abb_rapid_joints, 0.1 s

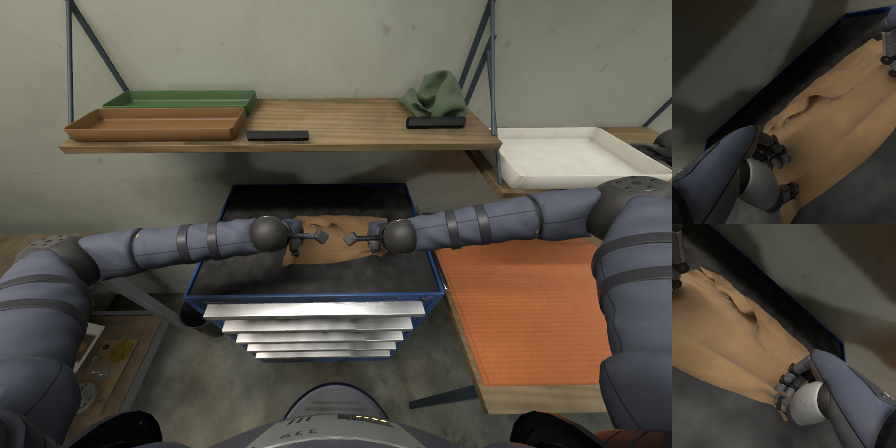R joints 89 36 -118 114 35 -62 97, 516 -111 975, 1 1 -100, 100 6 1, 0, tips 16 43 123, 21 57 125, 4 55 124, -12 52 122, -28 53 109. L joints 68 41 -90 116 31 -76 80, 510 114 988, 1 0 -100, -100 4 -1, 27, tips 15 -26 125, 21 -69 125, 4 -68 126, -13 -73 122, -28 -70 110. Torso joints 817. Base. Head 0 49. Camera 128 0 1526, 66 0 -75, 0 -100 0
T_ROB_R: MoveAbsJ [89.4,36.0,-118.0,114.0,34.7,-62.3,97.2], vmax, fine, tool0;
T_ROB_R: g_MoveTo 0.0;
T_ROB_R: Set_thumb [15.6,42.5,122.6];
T_ROB_R: Set_index [20.6,57.3,125.0];
T_ROB_R: Set_middle [3.7,55.5,124.5];
T_ROB_R: Set_ring [-12.1,51.8,121.7];
T_ROB_R: Set_little [-28.1,53.4,109.0];
T_ROB_L: MoveAbsJ [67.8,41.2,-89.9,116.2,31.4,-75.8,80.1], vmax, fine, tool0;
T_ROB_L: g_MoveTo 27.2;
T_ROB_L: Set_thumb [15.3,-25.9,124.7];
T_ROB_L: Set_index [21.5,-68.6,125.5];
T_ROB_L: Set_middle [4.4,-67.5,125.5];
T_ROB_L: Set_ring [-12.7,-73.0,121.8];
T_ROB_L: Set_little [-27.6,-69.9,110.0];
Set_torso [817.4];
Set_base [0.0,0.0,0.0];
Set_head [0.1,48.6];

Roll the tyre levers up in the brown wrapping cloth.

T_ROB_R: g_MoveTo 0.2;
T_ROB_R: Set_thumb [16.9,57.0,115.9];
T_ROB_R: Set_index [20.3,46.7,121.1];
T_ROB_R: Set_middle [4.1,51.7,122.9];
T_ROB_R: Set_ring [-12.1,52.2,121.6];
T_ROB_R: Set_little [-28.0,53.9,109.0];
T_ROB_L: g_MoveTo 38.5;
T_ROB_L: Set_thumb [14.9,-19.7,124.8];
T_ROB_L: Set_index [20.5,-73.3,125.4];
T_ROB_L: Set_middle [4.3,-73.2,125.6];
T_ROB_L: Set_ring [-12.8,-74.5,121.5];
T_ROB_L: Set_little [-27.6,-75.9,109.0];
